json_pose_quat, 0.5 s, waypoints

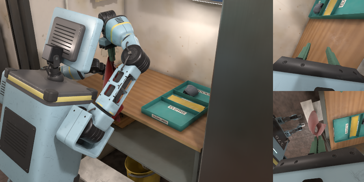R 421 -4 411, 10 0 -100, 100 0 10, 2. L 671 182 156, 77 -33 -54, -63 -24 -74, 53. Base. Camera -540 -1016 969, 66 58 -47, 66 -75 0
{"right": {"position": [0.421, -0.004, 0.411], "rotation": [0.034, 0.706, 0.706, 0.036], "gripper": 0.002}, "left": {"position": [0.671, 0.182, 0.156], "rotation": [0.158, -0.645, 0.595, -0.452], "gripper": 0.053}, "base": [0.000, 0.000, 0.000]}

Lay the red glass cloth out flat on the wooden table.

{"right": {"gripper": 0.000}, "left": {"position": [0.556, 0.191, 0.139], "rotation": [-0.044, -0.660, 0.586, -0.469]}}
